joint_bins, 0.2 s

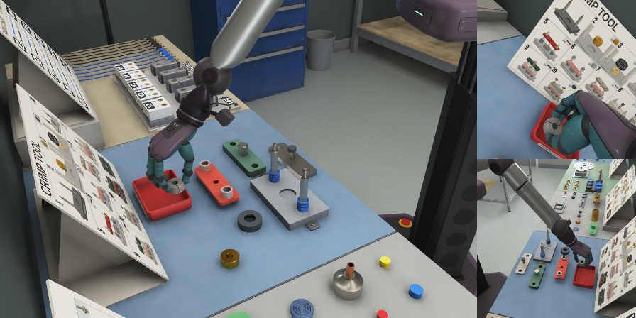R joints -18 82 3 58 33 5 -41, 696 262 852, 0 0 -100, 89 45 0, 27, tips 15 25 125, 21 66 126, 4 67 126, -13 60 121, -28 62 109. Torso joints 861. Camera 580 995 1401, -2 -83 -56, -100 5 -4

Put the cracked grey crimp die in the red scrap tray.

122 137 114 112 133 138 141 32 128 128 128 128 128 128 128 128 128 128 128 128 128 128 128 128
